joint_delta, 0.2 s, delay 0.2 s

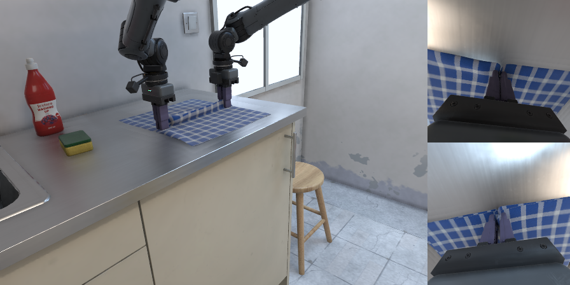R joints 20 12 -35 60 -47 -61 -13, 438 -142 925, 1 0 -100, -100 5 -1, 12. L joints 20 9 -33 57 -42 -63 -24, 450 128 924, 0 0 -100, 100 -4 0, 6. Torso joints 755. Base. Camera -249 630 1203, 65 -66 -38, -73 -68 -7

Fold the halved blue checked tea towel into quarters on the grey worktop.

R450468581520590449360494 L498501496495505505498499 B500500500
